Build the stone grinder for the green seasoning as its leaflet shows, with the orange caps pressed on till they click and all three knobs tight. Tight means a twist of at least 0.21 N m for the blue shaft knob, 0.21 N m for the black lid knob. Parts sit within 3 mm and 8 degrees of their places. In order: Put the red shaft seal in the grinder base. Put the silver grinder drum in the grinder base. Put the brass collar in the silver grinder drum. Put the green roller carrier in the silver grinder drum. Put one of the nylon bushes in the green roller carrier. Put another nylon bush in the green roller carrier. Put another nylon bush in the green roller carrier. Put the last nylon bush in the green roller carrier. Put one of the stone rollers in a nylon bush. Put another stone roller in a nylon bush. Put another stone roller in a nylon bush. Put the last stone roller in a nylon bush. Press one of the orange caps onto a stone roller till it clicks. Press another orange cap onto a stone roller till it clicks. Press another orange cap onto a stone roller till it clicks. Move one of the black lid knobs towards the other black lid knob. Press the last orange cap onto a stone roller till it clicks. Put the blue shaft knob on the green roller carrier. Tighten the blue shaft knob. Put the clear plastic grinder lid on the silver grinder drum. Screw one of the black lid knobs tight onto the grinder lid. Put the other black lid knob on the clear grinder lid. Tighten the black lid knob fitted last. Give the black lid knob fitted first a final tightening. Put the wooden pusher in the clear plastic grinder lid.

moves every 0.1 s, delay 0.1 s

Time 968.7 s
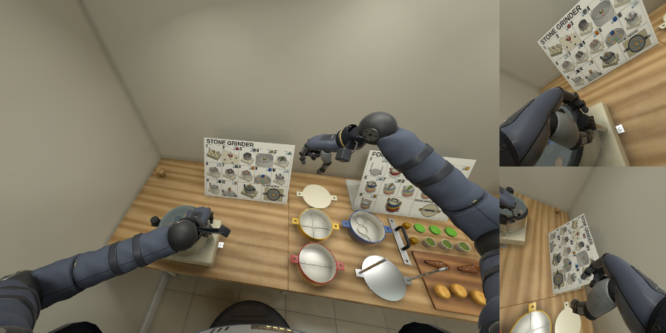C549 R551614350500600500428500570027t514518624i515575626m506544574r490540566l479540560e620588278 L463665319501600499502499400030t515475625i524431625m507431625r490459566l479461559e390609260 E500549

Lt500495500i500505500m500505500
Lt500495500i500505500m500505500
Lt500500499i500505500m500501500
Li500505500
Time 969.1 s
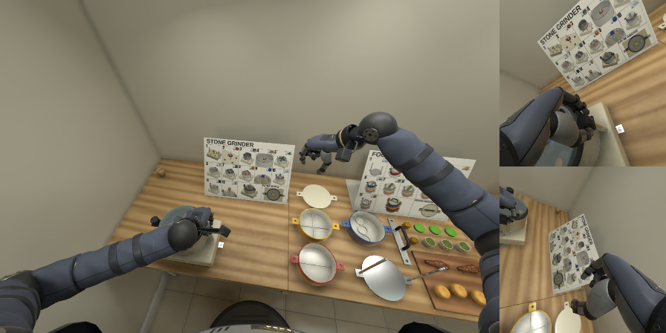C549 R551614350500600500428500570027t514518624i515575626m506544574r490540566l479540560e620588278 L463665319501600499502499400023t515473625i524437626m507434626r490459566l479461559e390609260 E500549

Lt501493498i499502499m499504498
Lt502477494i498507497m499511496r500500498l500499499
Lt503469489i498511495m499514494r500500497l501500497
Lt503471490i498512496l501499497
Lt503471489i498513496m500514494r500500497
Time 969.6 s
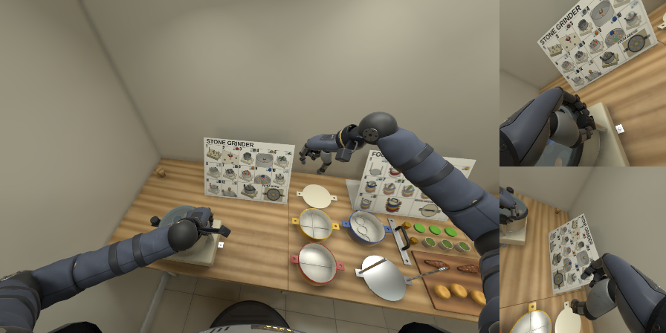C549 R551614350500600500428500570027t514518624i515575626m506544574r490540566l479540560e620588278 L463665319501600499502499400019t515471624i524437625m506435625r490459564l479461557e390609261 E500549

Lm500515494r500500497l500500498
Lt503470489r500500497l500500498
Lt503469488i498513495r500500497l500500498
Lr500500497l500499498
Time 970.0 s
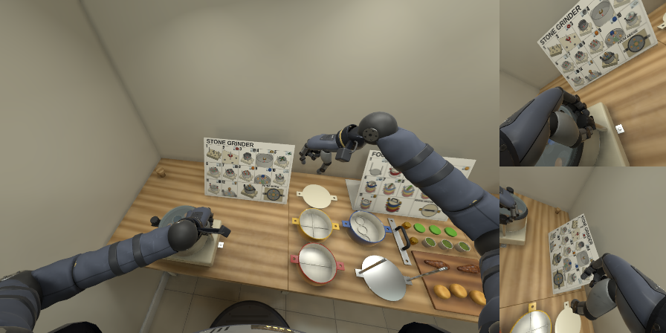C549 R551614350500600500428500570027t514518624i515575626m506544574r490540566l479540560e620588278 L463665319501600499502499400019t515471624i524438625m507435625r490459561l479460555e390609260 E500549

Ll500499498
Lt503470488r500499498l500499498
hold
Lt502473490i498511496m499514494r499499498l500499499
Lt502471489i498512496m499515494l500499499
L499500500500502500500t503469487i498513495m499516493r499499499
L499500500500504500500t503468487i497514495r500498499
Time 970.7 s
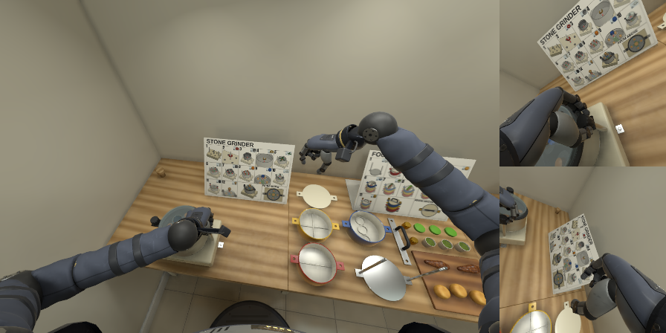C549 R551614350500600500428500570027t514518624i515575626m506544574r490540566l479540560e619588278 L463665319501600499502499400019t515471624i524438625m507435625r490458556l478458551e389609260 E500549

L500500500500505500500t503464484i497516494m498518492
L500500500500505500500t503463483m498519491
L499500500500505500500t502468487i497514495m499516493
L499500501500505500500t502470488i497512495
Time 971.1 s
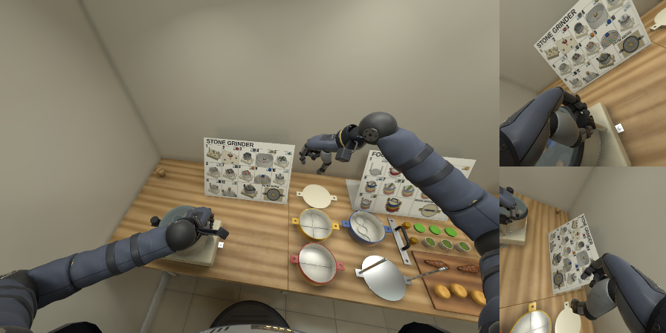C549 R551614350500600500428500570027t514518624i515575626m506544574r490540566l479540560e620588278 L463665319501600499496499400018t516470624i525439625m506435625r490457556l478458551e388608261 E500549

L499500501500505500500t502467485i497515494m499517492
L499500501500505500500t502463483i497516494m499519492
L499500501500504500500e496494503
L499500501500504500500
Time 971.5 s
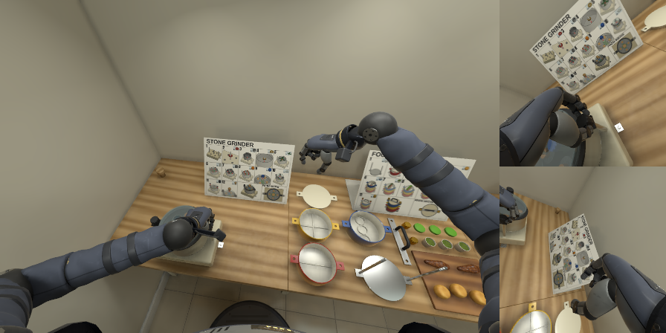C549 R551614350500600500428500570027t514518624i515575626m506544574r490540566l478540560e619588278 L463665319501600499489499401018t517470624i524438625m505436625r490457556l478458551e387606261 E500549

L499500501500505500500t501464483m500518491
L499500501500505500500
L499500501500505500500
L499500501500505500500t498464483i498517493
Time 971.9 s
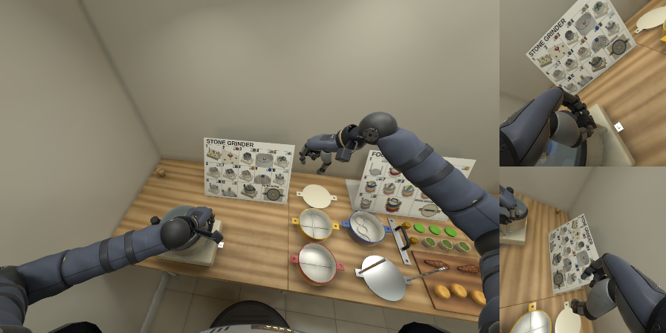C549 R551614350500600500428500570027t514518624i515575626m506544574r490540566l478540560e619588278 L463665319500600499482499402017t518470624i523438625m505437625r490457556l478458551e385604261 E500549

L499500501500505500500
L499500501500505500500
L499500501500505500500
L499500501500505500500t496464483i497516494m501517492
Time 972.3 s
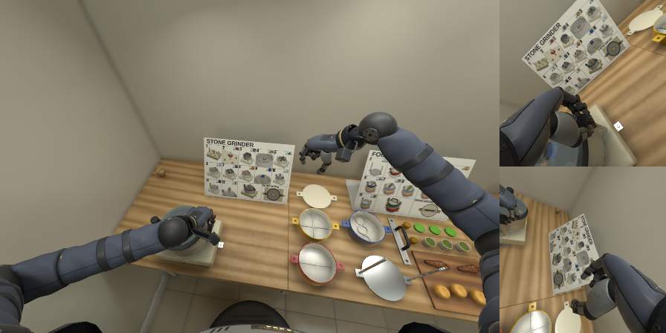C549 R551614350500600500428500570027t514518624i515575626m506544574r490540566l478540560e619588278 L462665319500600499475499403017t519469624i524439625m504437625r490457556l478458551e384603262 E500549

L499500501500505500500
L499500501500505500500
L499500501500505500500t494464483
L499500501500505500500
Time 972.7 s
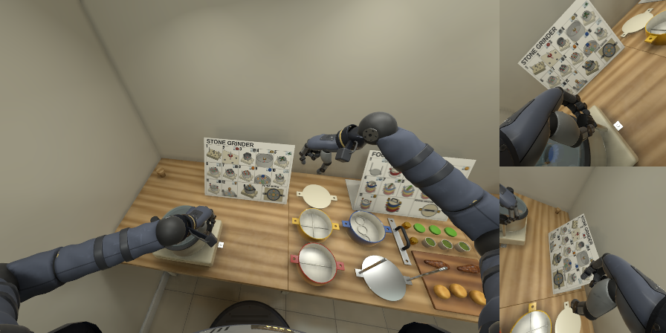C549 R551614350500600500428500570027t514518624i515575626m506544574r490540566l478540560e620588278 L462665319500600499468499405017t520469624i525438625m505437625r490457556l478458551e383601262 E500549

L500500501500504500500t492464483
hold
L500500501500503500500
Lt491464483
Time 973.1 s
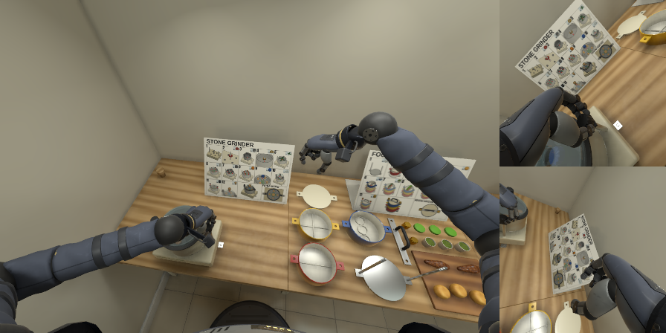C549 R551614350500600500428500570027t514518624i515575626m506544574r490540566l478539560e620588278 L462665319500600499465499406017t520469624i525438625m505437625r490457556l478458551e383600262 E500549

L499500501500502500500
L499500501500503500500
Lt490464483
L499500501500503500500
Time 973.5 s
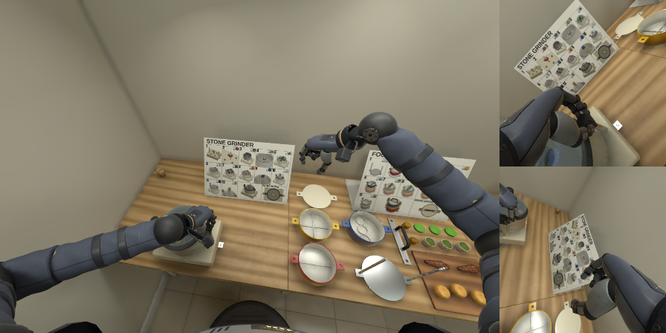C549 R551614350500600500428500570027t514518624i515575626m506544574r490540566l478539560e619588278 L462665319500600499463499407016t520469624i525438625m505437625r490457556l478458551e382600262 E500549

Lt502466484
L500499501500502500500
L501499500500502500500t515468485i496517493
L502499499500502500500t515472488i496516494m499513494
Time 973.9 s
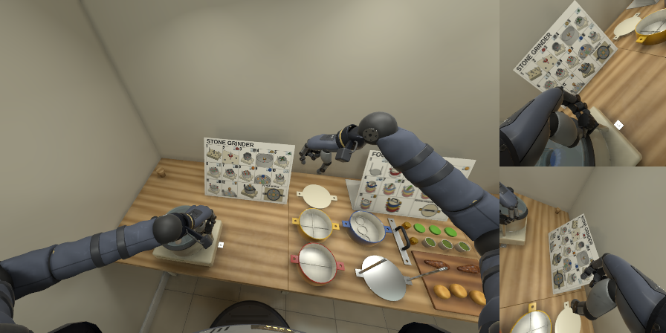C549 R551614350500600500428500570027t514518624i515575626m506544574r490540566l478539560e620588278 L462665320500600499460499408010t505464622i525438625m506439624r490457556l478458551e382599262 E500549

L502499498t513470486m499514493
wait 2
Lt513473487i496515494m499513493
Lt512486495i498506497m500504497r500502503l500501501
Lt509507502i500494500m500492500r500503507l501502506
